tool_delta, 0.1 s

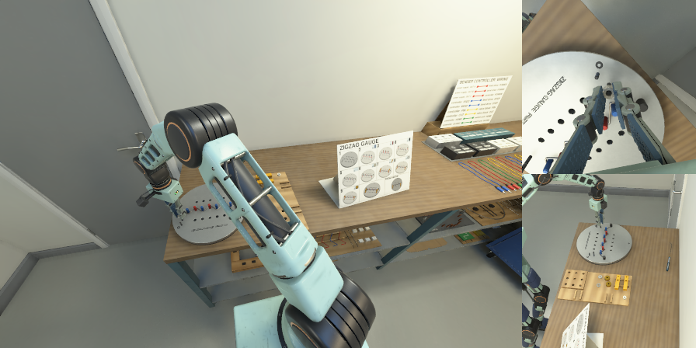R -343 632 424, 0 100 0, -95 0 31, 15. Base. Camera 693, 0 69 72, 100 0 0

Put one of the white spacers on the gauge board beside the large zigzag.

R500500506500500500493 B500500500
